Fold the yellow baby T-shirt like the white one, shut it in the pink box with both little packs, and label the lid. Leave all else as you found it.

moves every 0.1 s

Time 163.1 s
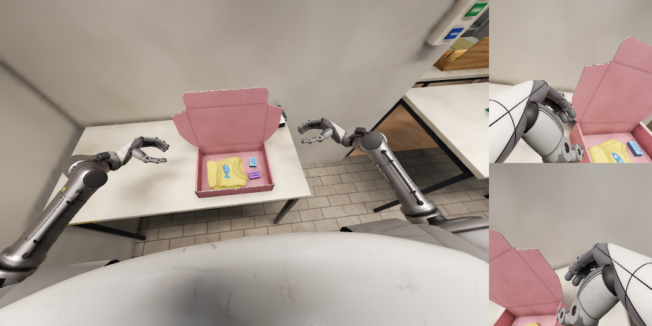C559 R559630363409542497496500600045t514520634i525581635m507581635r489582631e626616252 L419632341581557512514501401044t514479634i525419635m507419635r489418632e363609223

L473496507502494487500
L475496507502495488500
L484497504501497492500
hold
hold
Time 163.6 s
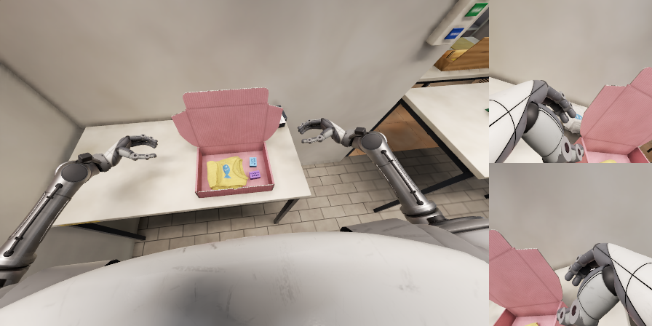C559 R560630362409542497496500600045t514520634i525581635m507581635r489582631e626616252 L409630344589542519521500402044t514479634i525419635m507419635r489418632e363608221

L501499499
hold
hold
hold
L501499499
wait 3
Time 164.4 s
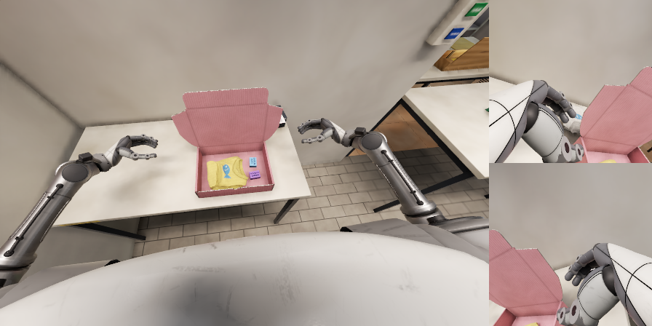C559 R559630362409542497496500600045t514520634i525581635m507581635r489582631e626616252 L409630344588543519521500402044t514479634i525419635m507419635r489418632e363608221

R498486508500499497500t501505500i500496500m500497500r500497500 L501486509499501502500t500497500i500502500m500503500r500504500
R495472517500499495500t500504500i500499500m499500500r500495500 L502473519499502504500t501496500i500504500m500505500r500505500
R493467521500499495500t501508499i500496500m500498500r500496500 L503468525499502505500m500504500
R492471520499499495500t500502500m500498500r500499500 L504471524499502505500i500501500m499500500
R492473517500498495500t500502500i500498500m500499500r500499500 L504473521499502505500t500493499i500503500m500501500
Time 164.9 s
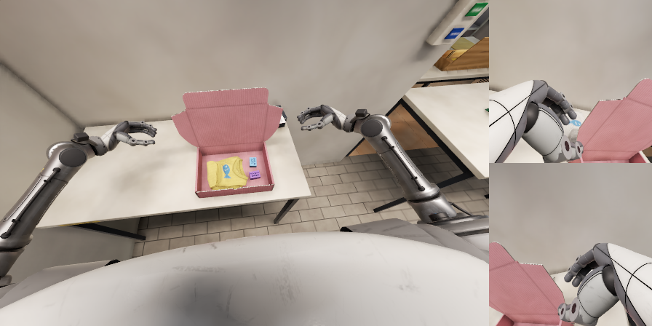C559 R557620369412547495495501600037t515526634i525578635m507580635r489577631e629610264 L410620352586548516519499402037t514476634i525423635m507423635r489422631e359603232

R491475516500498495500t500506499i499496499m500498500 L505475519499502505500t500500501i500501500
R491479515500499495500t500499500i500499500m500498500 L506478517499502505500t500498500i500502500m500502500
R490482514500499494500 L507481517499502505500t499503500i500499500m500500501
R490484512500499494500 L507485516498502505500m500499500
R490486510500499495500r500501500 L508487514498502505500t500502500
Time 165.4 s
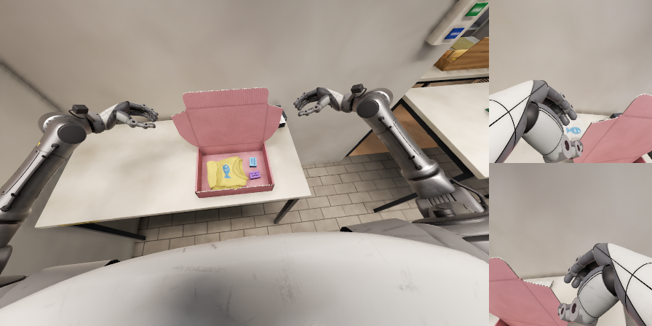C559 R552609378418557492492502600035t514526634i525576635m507577635r489577631e629604277 L413609363582556510514498401035t515474634i525424635m506424636r489423631e357597246

R489488508500499495500 L509488511499502505500
R489491506500499495500 L510490509499502505500
R489493503500498495500 L510493506499502505500
R489496502500498495500 L511496504499501505500
R488498500 L512499502500501503500
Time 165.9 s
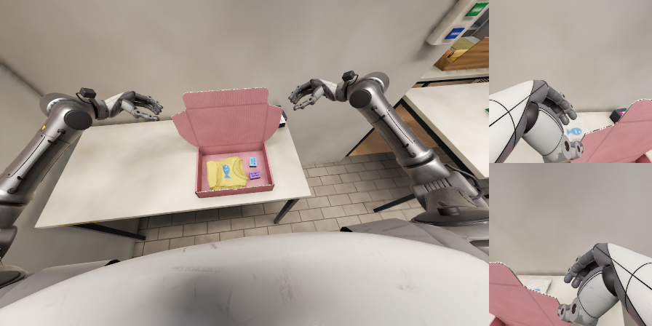C559 R547605382424564490489503599035t514525634i525576635m507577635r489577631e627601286 L418605367577564506511496401036t514475634i525423635m507423635r489423631e357594255

R488502498 L513501501
R487505498 L514505501
R486508498 L515509501
R484512498 L516512501
R483515497 L516515501
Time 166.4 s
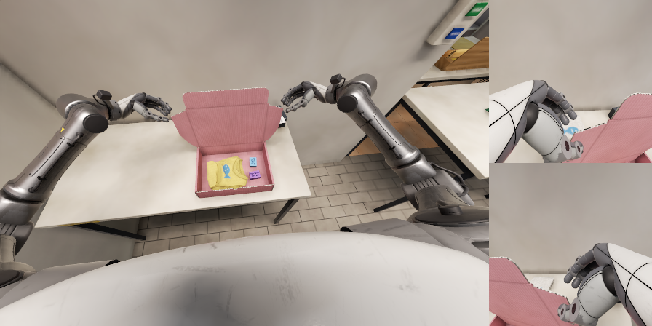C559 R539609381424564489489504599035t514525634i525576635m507577635r489577631e624604288 L426609369576564506510497401036t514475634i525423635m507423635r489423631e360598258

R483518497 L517518501
R484519496 L517518501
R490512497 L511512500
R496504498 L504504499
hold
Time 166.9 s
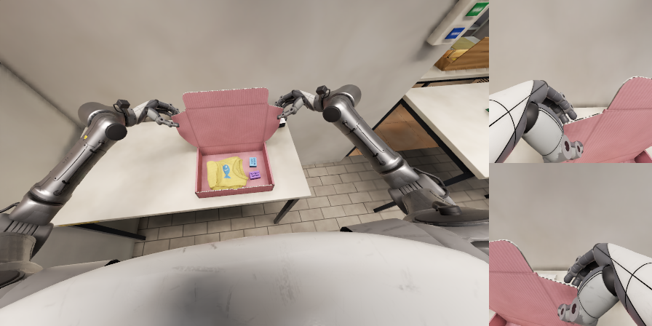C559 R533616380424564489489504599035t514525634i525576635m507577635r489577631e619610287 L432616369576564506511497401036t514475634i525423635m507423635r489423631e365604259

hold
hold
hold
R501499500
hold
R501498500
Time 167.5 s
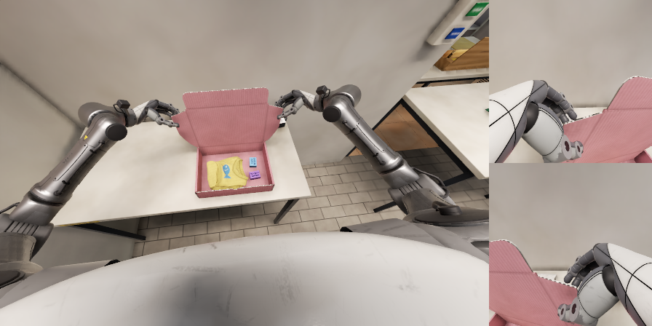C559 R533616381424564490489504599035t514525634i525576635m507577635r489577631e619610287 L432616369576564506511497401036t514475634i525423635m507423635r489423631e365604259

hold
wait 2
Rt500503500i500496500m500497500r500497500 Lt500497500i500502500m500503500r500504500
Rt501505500i500495500m500495500r500495500 Lt501496500i500504500m500505500r500505500
Ri500495500 Lr500505500
Rt501504500i500495500m500495500r500495500 Lt500497500i500504500m500505500r500505500
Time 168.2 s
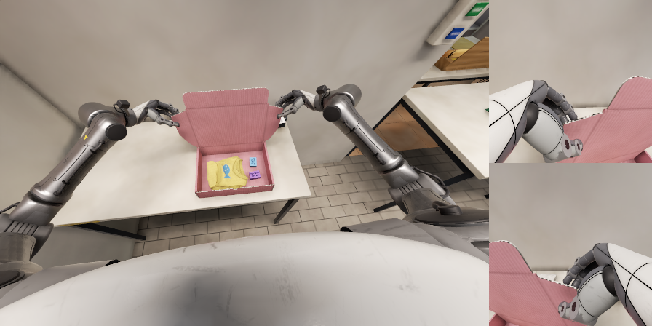C559 R533616381424564490489504599027t515529634i525571635m507572635r489573631e619609287 L432616369576564506511497401029t515472634i525427635m507427635r489427631e365604259

Rt501503500i500495500m500495500r500496500 Lt500497500i500504500m500505500r500505500
Rt501503500i500495500m500495500r500496500 Lm500505500r500506500
Rt501503500i500494500m500495500r500496500 Lt500497500i500504500m500505500r500506500
Rt501503500i500494500m500495500r500496500 Lt500497500i500504500m500505500r500506500
Rt501503500i500494500m500495500r500495500 Lt500497500i500504500m500505500r500506500
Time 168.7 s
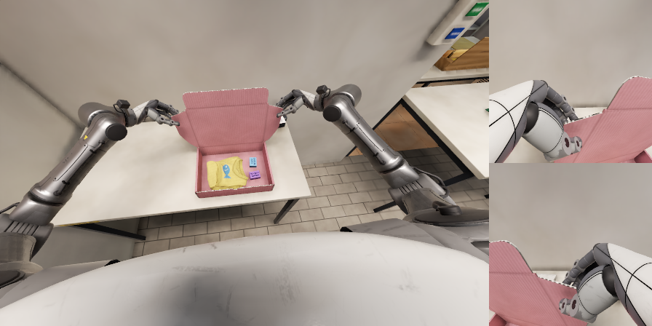C559 R533616381424564490489504599014t516533634i525563636m507565635r489567631e619609287 L432616369576564506511497401018t516468634i525432635m506435635r489436632e365604259

Rt501504500i500494500m500495500r500495500 Lt501497500i500504500m500505500r500506500
Ri500494500m500495500r500495500 Lt501497500i500504500m500505500r500506500
Rt501504500m500495500r500495500 Lt501496500i500504500m500505500r500505500
Rt501504500i500497499m500495500r500495500 Li500504500m500505500
Rr500495500 Lt501496500i500504500m500504500
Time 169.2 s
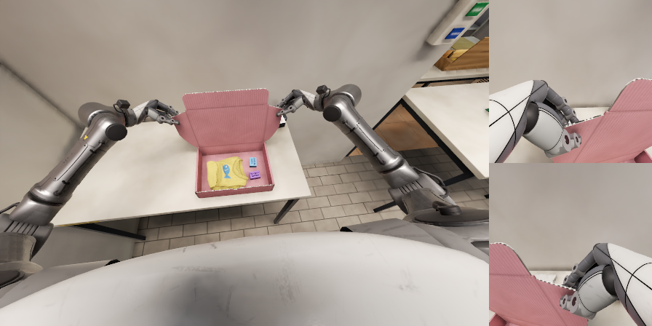C559 R533616381424564490489504599002t517538634i525556636m507557635r489559631e619609287 L432616369576564506511497401006t516463634i525438635m506443635r489444632e365604259

Rt500502499i499497499m500500499r500494500 Lt501496500i500504500
Rt500507498i498494499m500499499r500494500 Li500505500
Rt501512496i498492497m500498498r500496499 Lt500500501i500503500r500501499
Rt501512496 Lt500496499i499501499m500503499r500502499
Rt501513496i499493497m500497499r500497499 Lt501491497i499502498m500504498
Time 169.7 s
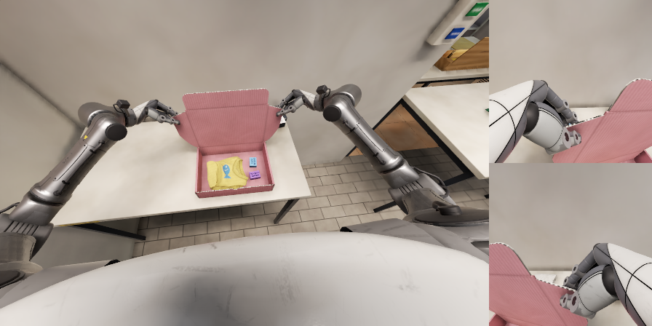C559 R533616381424564490489503599000t517539634i525554635m507555634r489554632e619609287 L432616369576564506511497401001t516462635i525444635m507444636r489444631e365604259

Rt501513496r500498499 Lt501487495i499504498m500504498
Rt501513496 Lt501488496r500502499
Rt501512496r500497499 Lt501488496i499504499m499506498
Rt501512496 Lt501488496
Rt501512496 Lt501488496
Rt501513496 Lt501488496
R500500496500503499500t501513496 L500499497500497500500t501488496m500505497
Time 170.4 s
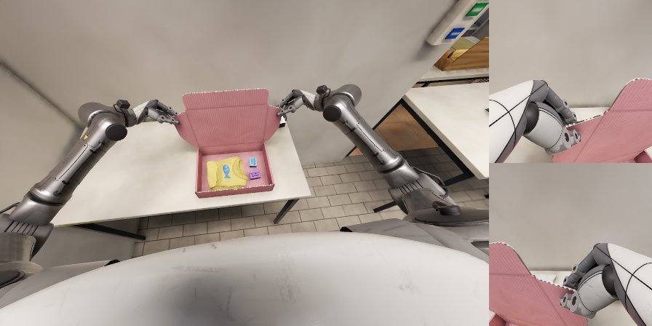C559 R534616381424564490490503599000t517539634i525554635m507555634r489554632e619609287 L432616369576564506511497401000t517460634i524445634m506445636r489445631e365604259

R499500493501509499500t501512496 L500499495501491500500t501488496
R499500491502514500500t501512496 L501499492502486501500t501488496
R499500490503515500500t501512496m499498499r500496498 L501499491502484501500t501488496
R499500491502515500500t501512496 L502499492502485501500t500488496
R498500492501514500500t501512496 L503499494501486501500t500488496
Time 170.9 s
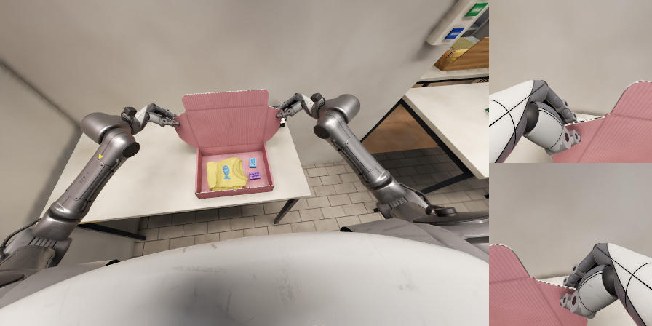C559 R534616378425565510513500599000t517539634i525553635m506555635r489555632e614619280 L432616367571565526534500406000t517460634i524445634m507445636r489443632e371614253

R498500493500513500500t501512496i498494498 L503499494500487500500t500488496
R498500493500512500500t501512496 L504499494500488500500t500488496
R498500493499511500500t501512496 L504498494499489500500t500488496i500502499
R497499492499511500500t500512496r500494497 L505499493499489500500t500488496m499506497r500505498
R496500492499511500500t500512496 L505499494499489499500t500488496
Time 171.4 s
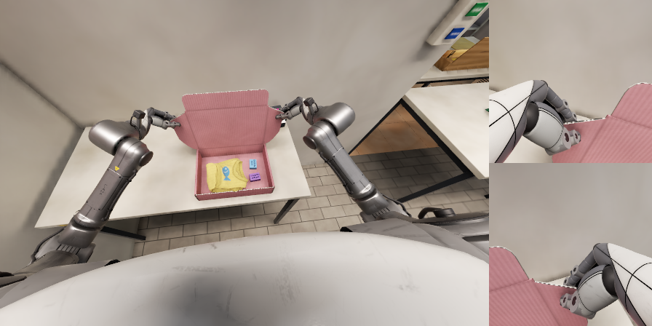C559 R534616376429566525533500594000t517539634i525553635m506555635r488557633e604627275 L432616365564566540553500415000t517460634i524445634m506444636r488442632e381623250

R495500493499511500500t500512496i499495498 L506499494499489499500t500488496
R495500493498511501500t500512496 L507499494499490499500t500488496
R495500493498511501500t500512497 L507499495499490499500t500488496
R494500493499511501500t500512497 L507499495499489499500t500489496
R494500493499511500500t500512497 L508499495499489499500t500489497
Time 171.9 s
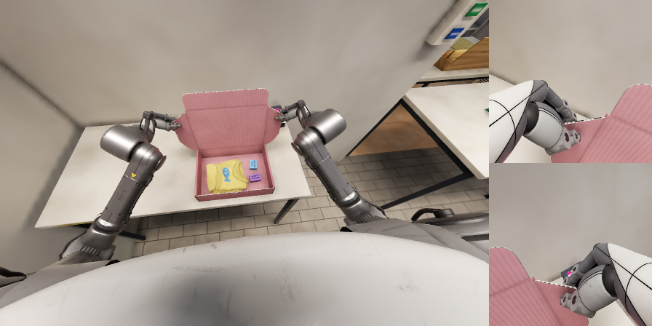C559 R533616373435566537551502586000t517540634i525554636m506556635r488556632e594634272 L433616363556566550568498427000t517459634i524445634m506444636r488442632e391630250

R494500494498510501500t500511496 L508500495498490499500t500489497
R494500494497509501500t500511496i498493497 L508500496498491498500t500489497
R494501495497509502500t499511496 L507500497498491498500t500489497
R494501495497509502500t499511496e483505503 L507500496498491498500t499489496i499504499m500507497e515505508
R495500496498506502500t499511497 L507500497498494498500t499489496e511503507
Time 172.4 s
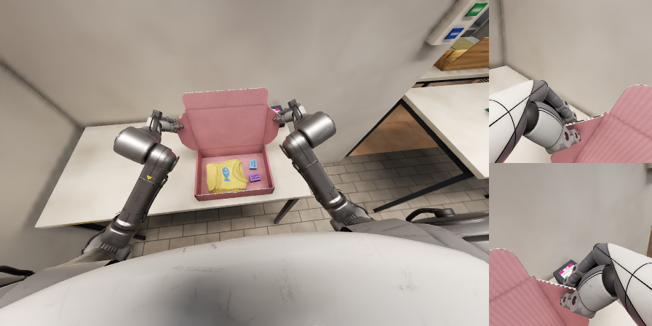C559 R531616371440566545564506576000t517540634i525554635m506555635r488555632e584637273 L435616361549566557579494439000t517459634i524444635m507444636r488444631e400634252

R496500497499503501500t499511497r500496498 Lt499489496i499504498
Rt499511497 L503500500t499489496
Rt499511496 Lt499489496r500502499
Rt499511496 Lt499489496
R497500500497500499500t499511496 L503499500496499500500t499489496
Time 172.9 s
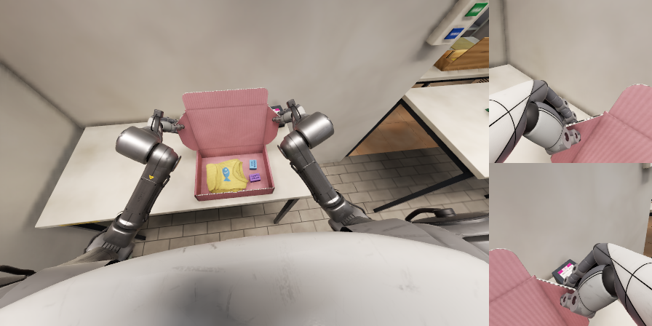C559 R531616371441566545565507575000t517540634i525554635m506555634r488555631e583637273 L436616361549566557580493440000t517459634i524444634m507445636r488445631e401635253

R495499499492500497500t499511496 L504497499491499501500t499489496
R494499499490502498500t499511497m500497499 L505497499489498501500t499489496
R494499497492505500500t498511497 L505497498493495500500t499489497
R494499495496507501500t498511496 L506498496496493499500t499489497
R494499494497508501500t498511496m500497498 L507498495498492498500t499489497
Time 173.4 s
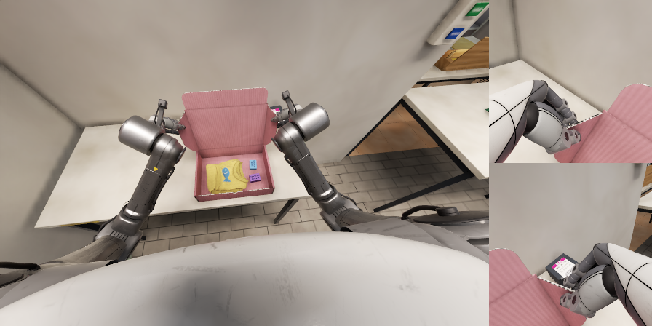C559 R529615370445572542571514569000t517540634i525554636m506555635r488555631e578637279 L437615360544573553585486449000t517459634i524444634m507444636r488444631e405634261

R494500494498508502500t498511496 L508498496498492498500t499489496
R494500495498508502500t498511496 L507499497498492498500t499489496m499507496r500501500
R494500496498508502500t498511496 L507499498498492497500t499489496
R493499496498508502500t498511496 L507499498499493497500t499489496e512501508
R493499496498508502500t498511497 L507499498499493498500t498489496r500502499e511500508
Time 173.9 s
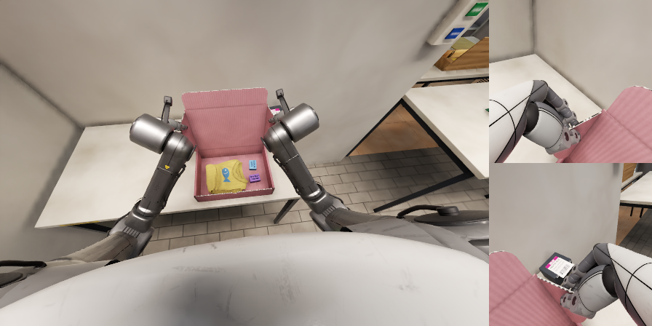C559 R527615368449571548580519557000t517539634i525554635m506555634r488554631e569638280 L439615359539572557590481462000t517459634i524444634m506444636r488445631e412635264

R493499496498508502500t498511497 L507499498499492498500t498489496e514500508
R493500497498508502500t498511497 L508498498499492497500t498489496e516501508
R494500497498508502500t498511496 L508499498499492497500t498489496r501500500
R494500497499508503500t498511496r501498499 L508499498499492497500t498488496
R493500497499508503500t498511496e487499503 L508499499500493498500t498488496
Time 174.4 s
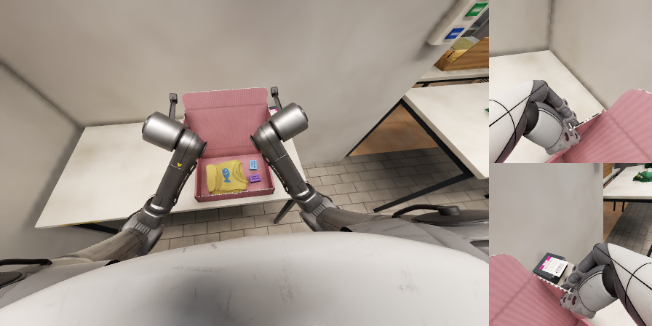C559 R525615367454571554587524544000t517539634i525555636m506555634r489554631e561638281 L442615358533571562594476476000t517460634i524444634m506444636r489445631e420636267

R493500497499508503500t498512496 L508499499500493498500t498489496
R493500497499508502500t497512496 L508499499500492497500t498489496m500508496
R493499497499508502500t497511496 L508499500500492497500t498489496
R492500498499507503500t497511496r500498499 L508499500500493497500t498489496
R492500498500507503500t497511496 L508499500500493497500t498489496
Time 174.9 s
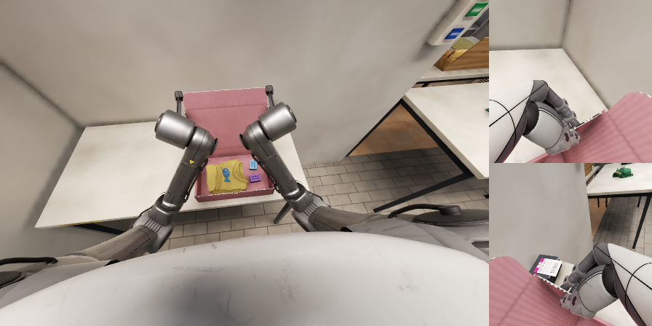C559 R523615367459570559591527530000t517539634i525555636m506556635r489555631e554638282 L444615358526570566596473491001t517460634i524443634m507443636r489444631e427636269

R492500498500507503500t497511496m500496498 L509499500501493497500t498489496
R492500498500508503500t497511496 L509499500501492496500t498489496
R491500498500508503500t497511497 L509499501501492497500t498489497e523501503
R492500499500506502500t497511497m499495498 L508499501501495498500t498489497e523501501
Rt497511497 L506499500501498498500t498489496
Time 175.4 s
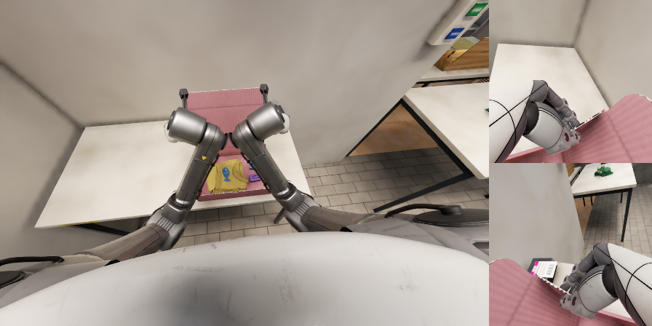C559 R521615367466568565594530517002t517539634i525556636m507557635r489555631e547638282 L446615358519569570595470503002t517460634i524442635m508441637r489443632e436637270

Rt497512497 Lt498489496
Rt497512496 Lt498489496
Rt497512496m500494497 Lt498489497
R498501498500498502500t497512496 L503500499501503499500t498489497
R499503494502496504500t497511496 L504502495504505498500t498489497
R499504490503495505500t497511496 L504503491505506497500t498489497
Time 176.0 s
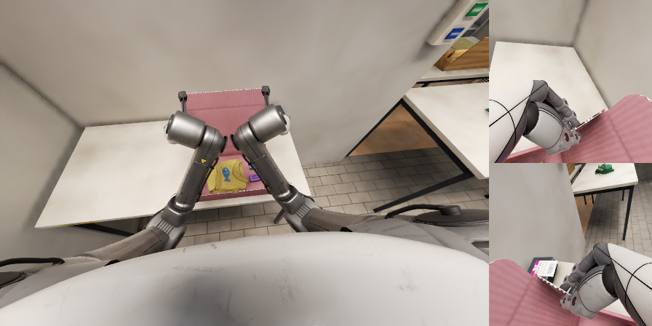C559 R521616365463566565593532520002t517538634i525556636m507557635r489555631e548638280 L446616357521566572595469500003t517460634i525442635m508440637r489443632e437638268

R499505488504495504500t497512496r500498499e512507482 L504504488505505497500t498489496m498512495
R499505488504496502500t497512497e513506483 L504505489505504498500t498488496
R499505488503497502500t497512497 L505505489504504499500t498488496
R499506488503497502500t497512497m499493497 L505505489504503499500t498489496
R498506488504498502500t497512496 L504506489504502498500t498489497
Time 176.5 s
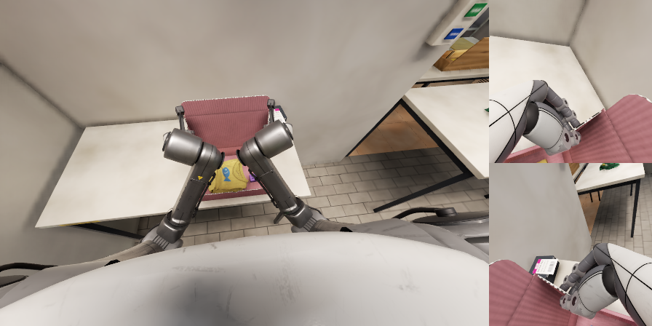C559 R522617360459560569591532526003t516538634i526556636m506558635r489555631e553642271 L447617352525560576595468494003t517460634i525442635m506440637r489443632e434641258

R498506489504498502500t498512496 L505506489504502498500t498489497
R498507489503498502500t498512496 L504506489504502499500t498489497r499501500
R498508489503498502500t497512496 L504507490504502499500t498488497m500513494e493504481
R498508489503499502500t497512496i497490496 L504508490504502499500t499488496e492504481
R498508489503499502500t497512496r500499500 L504508490503502499500t499488496r500502499e494503480
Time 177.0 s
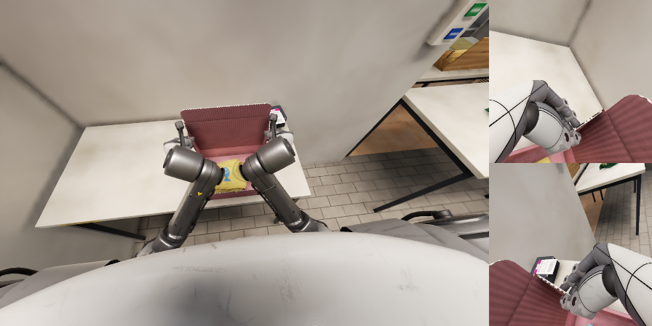C559 R522619354458554573590532528002t517538634i525556636m506558635r489555631e557644262 L447619346525554580595469492004t517461634i525442635m508440638r488443632e431643248

R498508490503498502500t497511497m500492496 L504508490503502499500t498488496m498513493e495502479
R498508490503498502500t497512497 L504508491504502499500t498489497
R498509489503498502500t497512497 L505509491504502499500t498489497
R498509490504498502500t497512496e517501483 L504509491504502498500t498489497
R498509490504498502500t497512496e522499487 L504509491504502498500t499488496i499506498r500501500
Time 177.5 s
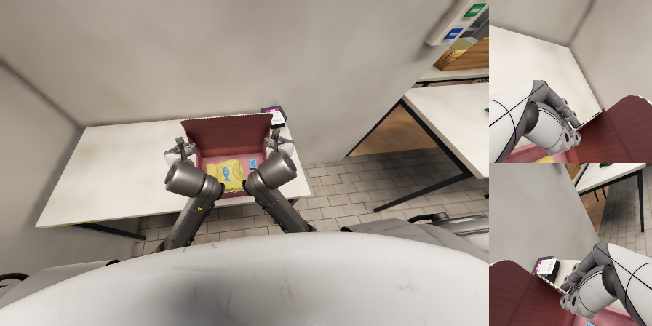C559 R523622349457548577590532531003t516538634i525557636m507558635r489554631e563645252 L448622341526548584594468489004t517461634i525442635m506441637r488444632e429645237

R498510490503498502500t497512497e523498488 L504510491504502499500t499488496
R498510491503498501500t497511497r500499499e522497489 L504510491503502499500t498488496
R498509492502498501500t497512497e518498492 L504509493502502499500t498488496
Rt498512496i498490497 Lt498488497
Rt498512496 Lt498488497r500503499
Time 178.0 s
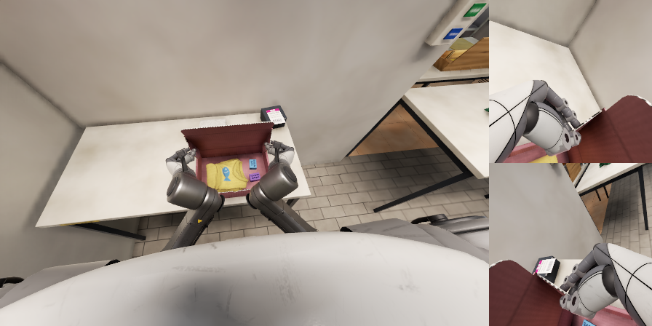C559 R523625346456544578589532533003t516538634i525557636m507558635r489554630e572644248 L448625338526544586594469487004t517461634i525442635m506441637r488445632e427645229

Rt498512496 L502502502500502499500t498488497
Rt497512497r500501500 Lt498488496
Rt498512497 Lt498488496m500513493
R497504499500498500500t498512497 L502504500t498488496
R498508496501497499500t498512496 L502508497500503500500t498488496m500513494
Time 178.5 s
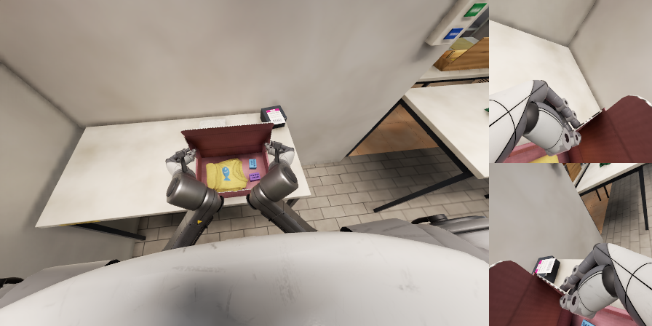C559 R523626345456544578589531533003t516538635i525556636m507557635r489554630e572644247 L448625337526544586594469487004t517461634i525442635m506441637r488446632e426644228

R499510493501497499500t498512496 L502510494500504501500t498488497
R499510491501497500500t498512496 L503511492501503500500t498488497
R499510491t498512496 L503510492502502499500t498488496r500502499
R499510492501498501500t498512496 L503510492502502499500t498488496e491497485
R498510492502498501500t498511496 L503510493t498488496m499513493
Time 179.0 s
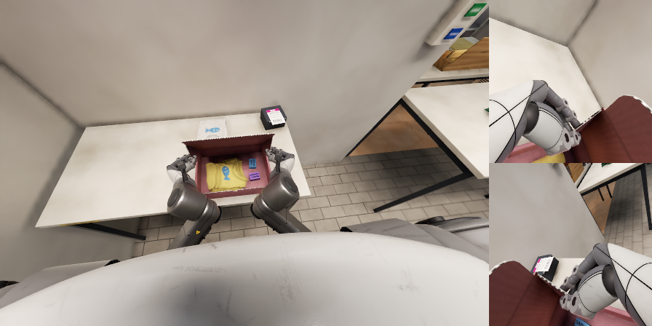C559 R524630342454542579589530535002t516538634i525556636m507557635r489555630e577643240 L448630333527541587594470484003t517461634i525442635m507441637r488448630e423643220

R498510492502498501500t498512496 L503510493501502499500t498489497m499512494
R499510492501498502500t498512496e512496489 L503511493502502499500t498488497
R499510492501498502500t498512497 L503511493502502499500t498489497m499513494
R498510492501498501500t498512497 L503511493502503499500t498488496
R498511492501498501500t498512497 L503511494t498488496
